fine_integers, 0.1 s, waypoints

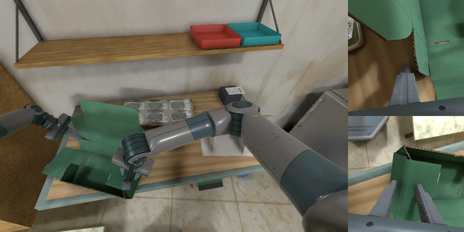R 398 178 925, 12 29 -95, 21 93 31, 43. L 617 470 852, 2 -61 -79, -97 17 -16, 0. Base. Head 0 46. Camera 134 1 1539, 69 0 -72, 0 -100 0
39814,17833,92485,3470,29980,4662,4336,61685,47046,85250,16544,-20863,7255,0,0,0,0,-15,8017

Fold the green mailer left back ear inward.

39880,17848,91393,3487,30000,4264,4324,61531,46356,84971,16555,-20864,7240,4,-6,-32,-6,-15,7863
